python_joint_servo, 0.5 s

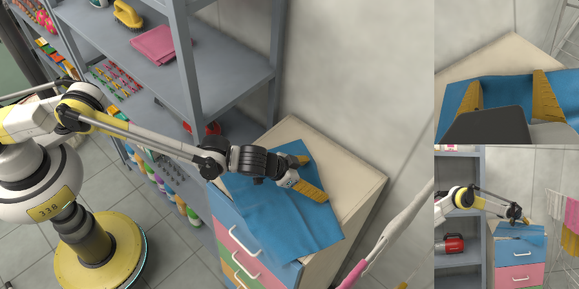R joints -37 70 113 26 47 -36, 739 630 1035, 35 66 -66, 88 -47 0, 111. Torso joints 215. Camera 1016 84 1927, -51 37 -78, 67 74 -8
arm.servo_j([-0.638, 1.215, 1.981, 0.457, 0.822, -0.629])
arm.gripper.move(0.111)
torso.move(0.215)

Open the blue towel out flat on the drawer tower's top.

arm.servo_j([-0.636, 1.220, 1.981, 0.462, 0.824, -0.630])
